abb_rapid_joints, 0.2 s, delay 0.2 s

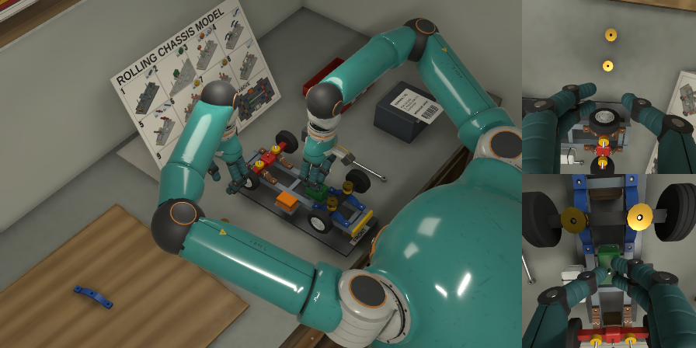R joints 118 53 -71 118 104 -91 -2, 390 -52 110, 1 0 -100, -8 100 0, 4, tips 0 -11 145, 12 10 147, -12 10 146. L joints 123 55 -80 92 -74 92 68, 522 105 141, 0 0 -100, 100 9 0, 29, tips 0 23 146, 12 -23 147, -12 -23 147. Torso joints 405. Base. Camera -257 808 1315, 46 -49 -74, -73 -68 -1
T_ROB_R: MoveAbsJ [118.2,53.1,-71.4,118.4,103.8,-90.8,-2.5], vmax, fine, tool0;
T_ROB_R: g_MoveTo 4.2;
T_ROB_R: Set_thumb [0.0,-10.9,145.3];
T_ROB_R: Set_index [11.5,10.3,146.7];
T_ROB_R: Set_middle [-11.5,10.4,146.3];
T_ROB_L: MoveAbsJ [123.2,55.4,-79.7,91.5,-73.9,92.4,68.4], vmax, fine, tool0;
T_ROB_L: g_MoveTo 29.2;
T_ROB_L: Set_thumb [0.0,23.5,145.8];
T_ROB_L: Set_index [11.5,-22.7,146.8];
T_ROB_L: Set_middle [-11.5,-23.0,146.7];
Set_torso [405.0];
Set_base [0.0,0.0,0.0];

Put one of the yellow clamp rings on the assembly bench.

T_ROB_R: MoveAbsJ [117.2,53.1,-72.1,118.9,102.6,-90.0,-2.4], vmax, fine, tool0;
T_ROB_R: g_MoveTo 13.0;
T_ROB_R: Set_thumb [0.0,-17.1,147.5];
T_ROB_R: Set_index [11.5,15.9,149.6];
T_ROB_R: Set_middle [-11.5,10.9,146.5];
T_ROB_L: MoveAbsJ [125.1,42.0,-79.1,81.2,-74.7,93.1,64.3], vmax, fine, tool0;
T_ROB_L: g_MoveTo 29.4;
T_ROB_L: Set_thumb [0.0,23.4,145.9];
T_ROB_L: Set_index [11.5,-23.1,146.9];
T_ROB_L: Set_middle [-11.5,-23.1,146.6];
Set_base [-0.1,0.0,0.0];
